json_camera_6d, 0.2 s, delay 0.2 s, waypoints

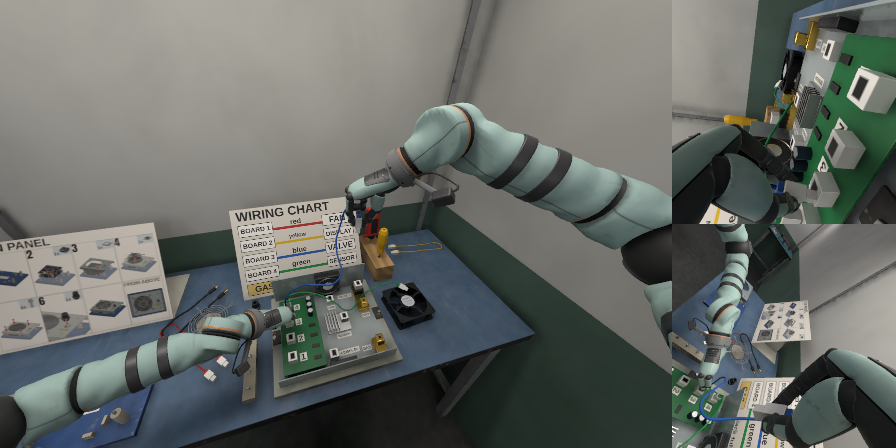R 43 -4 431, -8 70 71, -99 -13 1, 0, tips 13 30 104, 13 48 106, 5 38 52. L -136 257 622, -1 34 94, -92 38 -14, 0, tips 5 -32 103, 14 -48 105, 6 -38 52. Base. Camera 638, 0 -82 -57
{"right": {"position": [0.043, -0.004, 0.431], "rotation": [-0.095, 0.699, -0.709, -0.992, -0.127, 0.007], "gripper": 0.000, "thumb": [0.013, 0.030, 0.104], "index": [0.013, 0.048, 0.106], "middle": [0.005, 0.038, 0.052]}, "left": {"position": [-0.136, 0.257, 0.622], "rotation": [0.403, 0.863, -0.305, -0.915, 0.378, -0.140], "gripper": 0.000, "thumb": [0.005, -0.032, 0.103], "index": [0.014, -0.048, 0.105], "middle": [0.006, -0.038, 0.052]}, "base": [0.000, 0.000, 0.000]}

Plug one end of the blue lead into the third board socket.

{"right": {"position": [0.043, -0.004, 0.431], "rotation": [-0.095, 0.699, -0.709, -0.992, -0.127, 0.007], "gripper": 0.000, "thumb": [0.016, 0.055, 0.093], "index": [0.019, 0.020, 0.091], "middle": [0.005, 0.038, 0.052]}, "left": {"position": [-0.136, 0.262, 0.625], "rotation": [0.403, 0.863, -0.306, -0.915, 0.377, -0.140], "gripper": 0.000, "thumb": [0.015, -0.057, 0.092], "index": [0.018, -0.023, 0.092], "middle": [0.006, -0.038, 0.052]}, "base": [0.000, 0.000, 0.000]}
